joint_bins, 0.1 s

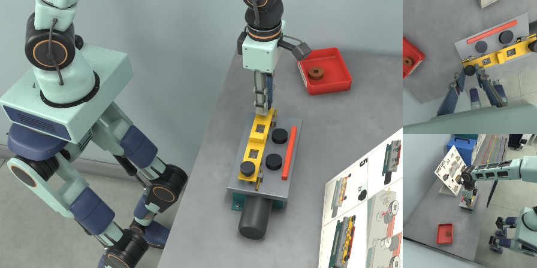R joints -38 26 -35 99 17 60 173, 509 88 134, 1 0 -100, 7 -100 0, 28. Torso joints 330. Camera 772 -605 862, -36 57 -74, 89 44 -10

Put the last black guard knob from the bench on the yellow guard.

128 128 128 128 128 128 128 74 128
